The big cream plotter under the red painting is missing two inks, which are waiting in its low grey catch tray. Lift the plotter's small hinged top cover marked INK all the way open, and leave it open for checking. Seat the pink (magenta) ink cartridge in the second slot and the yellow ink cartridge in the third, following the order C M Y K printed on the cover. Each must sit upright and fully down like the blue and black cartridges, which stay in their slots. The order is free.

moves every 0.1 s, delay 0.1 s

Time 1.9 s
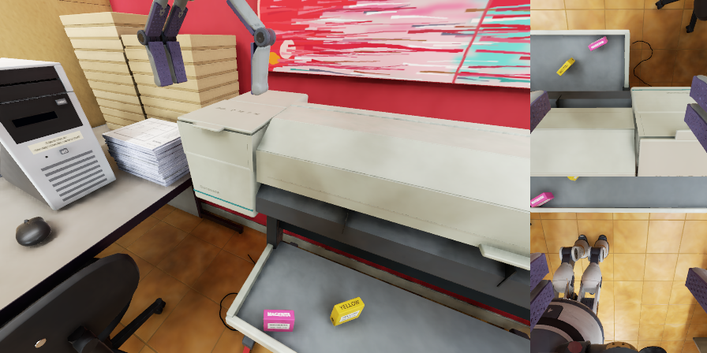C533 R581512269500600500589500455120e595484210 L482511317500600500411500545120e425484295

hold
L501500500
L504502499499501497500
L509504497497502493500
L514506495495502489500
L520507493493502484500e488508503
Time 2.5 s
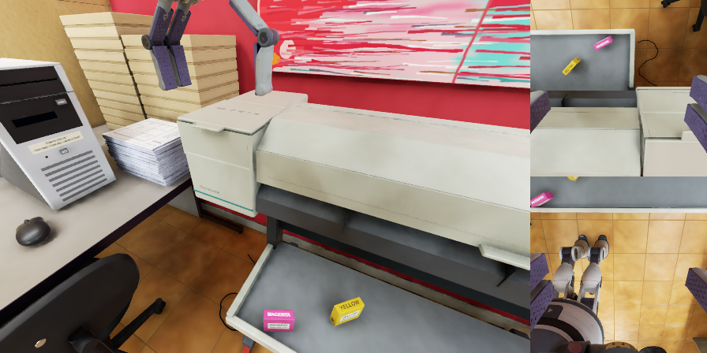C533 R581512269500600500589500455120e595484210 L483512317505600498411505546120e425484295

L525506491491502479500e484511503
L530502488489502474500e481515504
L533496486486500470500e479519506
L535487485483498466500e476522505
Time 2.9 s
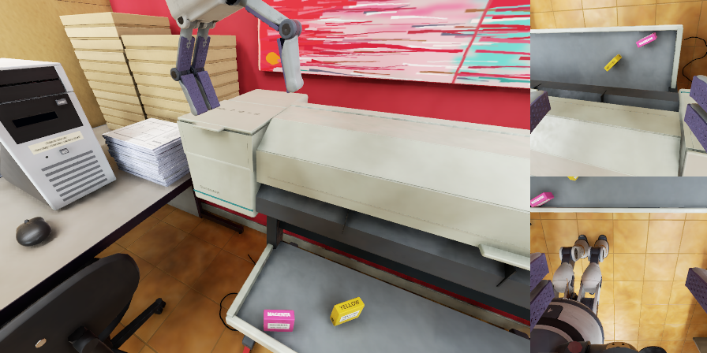C533 R581513269500600500589500455120e596484210 L492514314527596488416529546120e419489297

L534477486481495462500e474525504
L530467491479492461500e473528503
L524457499476488459500e471531501
L514451510473484459500e471532498
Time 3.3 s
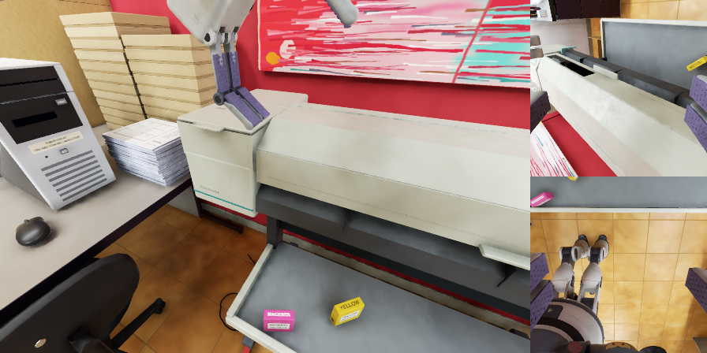C533 R581513269500600500589500455120e595484210 L508506307573561469446580526120e410498299

L502450524470480460500e471537497
L490453539468476462500e471537493
L478462552466473465500
L466478561463471470500
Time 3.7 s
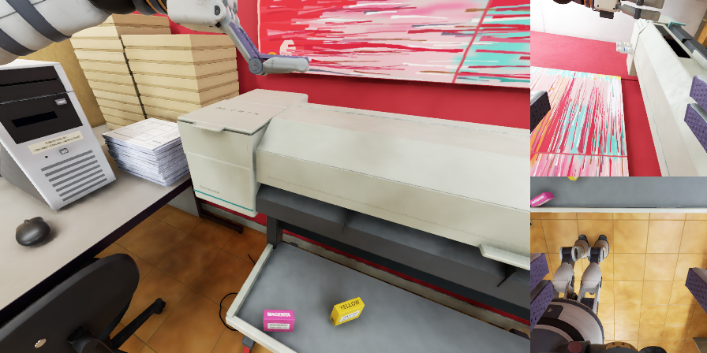C533 R581512269500600500589500455120e595484210 L510485316598500482497598481120e398511297

L457497567462470475500
L451517568460469479500
L448536562460470484500
L447553553460471488500
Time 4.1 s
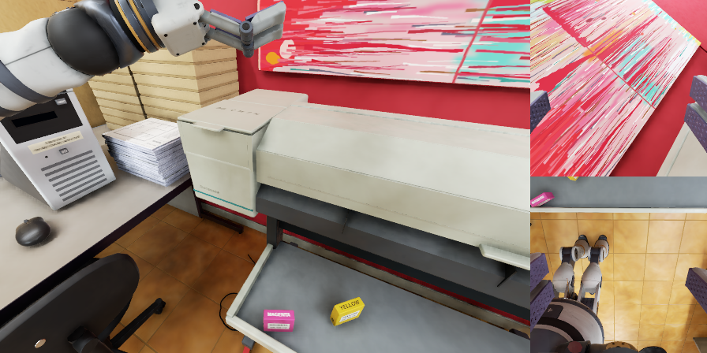C533 R581512269500600500589500455120e595484210 L494483343589467533546568443120e389526291

L450567541461474493500
L454575528462477497500e488526481
L459577514464480500500e490521480
L464574502467483502500
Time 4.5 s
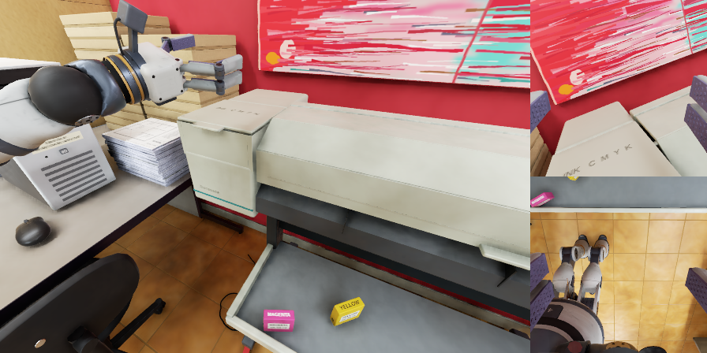C533 R581512269500600500589500455120e595484210 L475504359567483572573531439120e383539283

L470567494470486503500
L475559489474489504500
L480550486478491504500
L485538487483494504500
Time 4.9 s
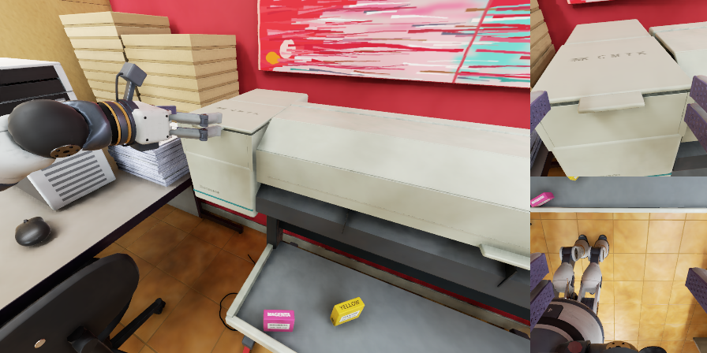C533 R581512269500600500589500455120e595483210 L460536358548524585586505450120e380546275

L491525490488496503500
L496514494493498502500
hold
L499501500
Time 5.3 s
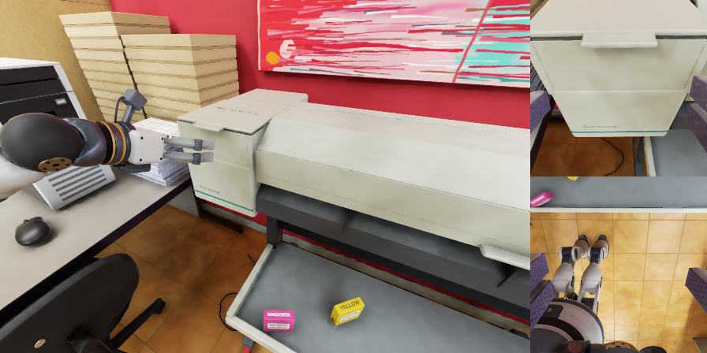C533 R581512269500600500589500455120e595483210 L456547354541539582589500455120e379548272

hold
hold
L502501503501500499464
L504502505502500499460
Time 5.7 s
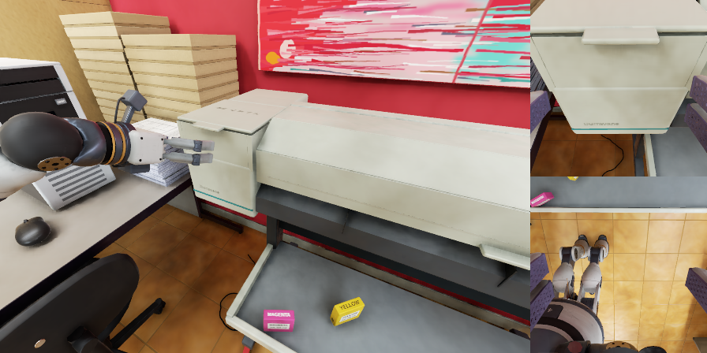C533 R581512269500600500589500455120e595483210 L455548354541541582589500455120e379548272

L504502506503500499460
L504502506503500498460
L504502506503500498460
L504502506503500498460
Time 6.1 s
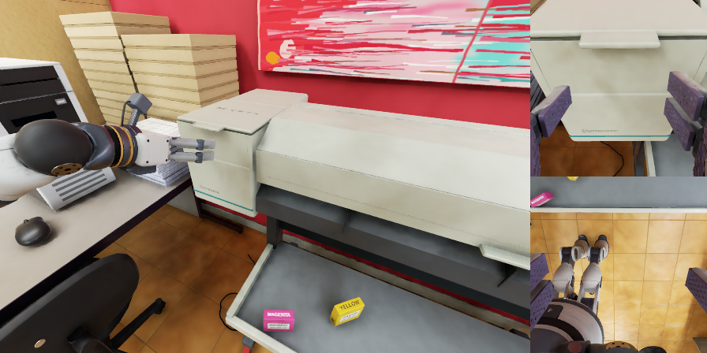C533 R581512269500600500589500455120e595483210 L457548356541537583589500455078e379547273

L504502506503500498460
L503503505503500499460
L503502505503500499477
L503502505503500499500
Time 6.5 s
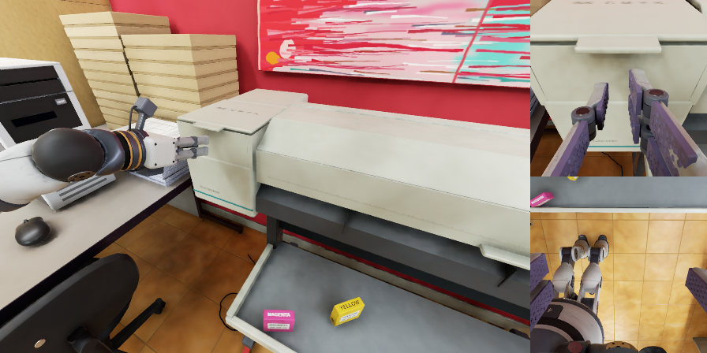C533 R581512269500600500589500455120e595483210 L458549359542532585589500455012e379547274

hold
L501500501
hold
hold
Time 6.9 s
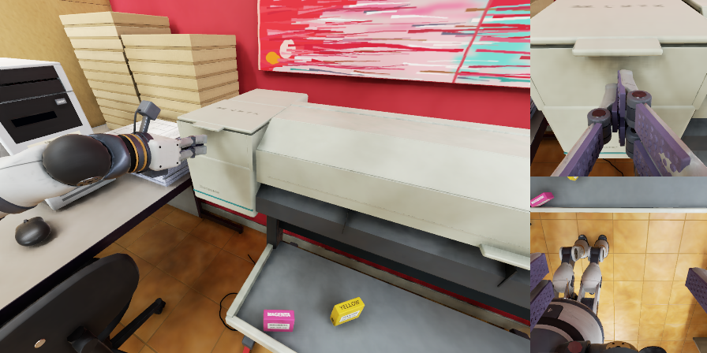C533 R581512269500600500589500455120e595483210 L459550360543530586589500455000e380547275

L501500505501500499500
L502501510502500499500
L503501511502500499500
L503500508502500499500
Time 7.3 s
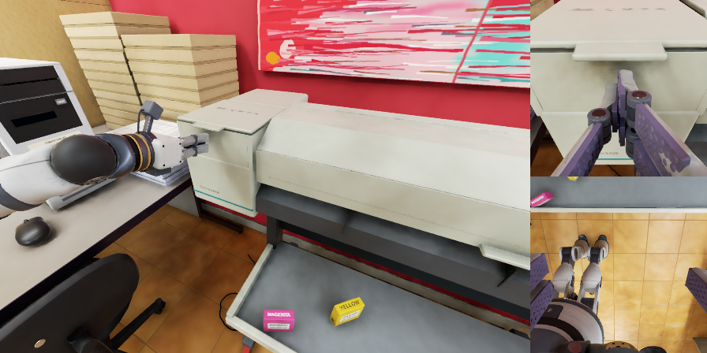C533 R581512269500600500589500455120e595483210 L460550362543528586589500455000e380546276

L503498505
L501496503
L501493501
L501491500
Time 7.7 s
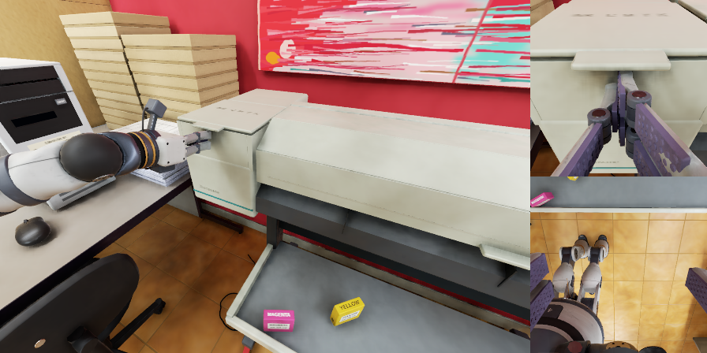C533 R581512269500600500589500455120e595483210 L461549365543526586589500455000e381544278

L500490500501500499500
L500489500
L500487501
L501485502501500500500
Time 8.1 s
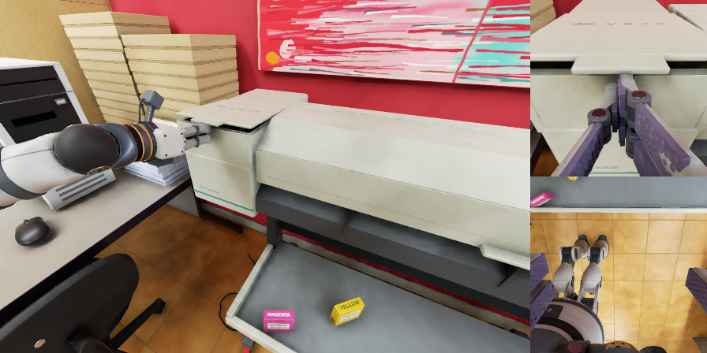C533 R581512269500600500589500455120e595483210 L461545365543525587589500455000e381544278

L501482503
L501480503502500499500
L502480504
L503479505502500499500
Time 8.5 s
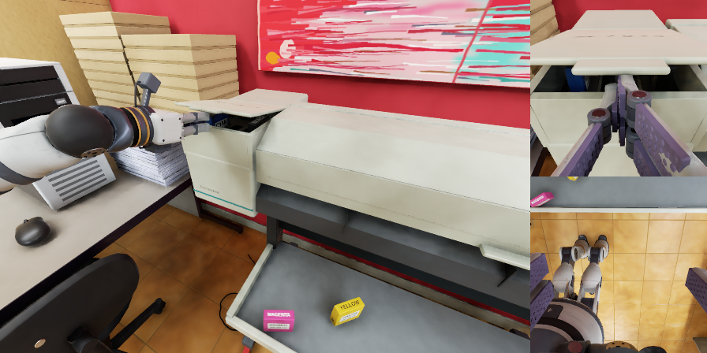C533 R581512269500600500589500455120e595483210 L461537366544523587589500455000e381542280

L504479507502500499500
L504479508502500499500
L504478510502500499500
L505477512502500499500
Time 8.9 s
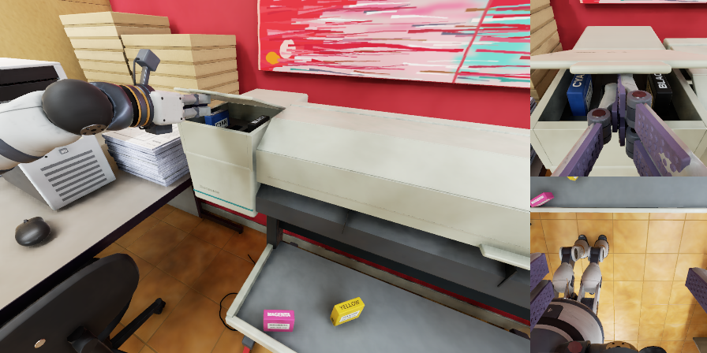C533 R581512269500600500589500455120e595483210 L463528369544521587589500455000e383538284

L506478513502500499500
L506479513502500499500
L507479514502500499500
L508480514502500499500
